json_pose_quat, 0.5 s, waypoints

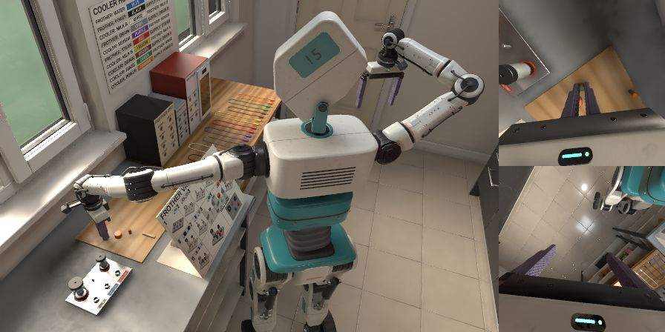R 330 -345 417, 0 0 -100, 0 100 0, 128. L 158 748 36, 0 0 -100, 85 53 0, 12. Base. Camera -815 407 1156, 74 -16 -65, -19 -98 3
{"right": {"position": [0.330, -0.345, 0.417], "rotation": [0.000, 0.000, 1.000, 0.000], "gripper": 0.128}, "left": {"position": [0.158, 0.748, 0.036], "rotation": [0.000, 0.485, 0.875, 0.000], "gripper": 0.012}, "base": [0.000, 0.000, 0.000]}

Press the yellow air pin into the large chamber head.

{"left": {"position": [0.142, 0.752, 0.077], "rotation": [-0.001, 0.468, 0.884, 0.000], "gripper": 0.000}}
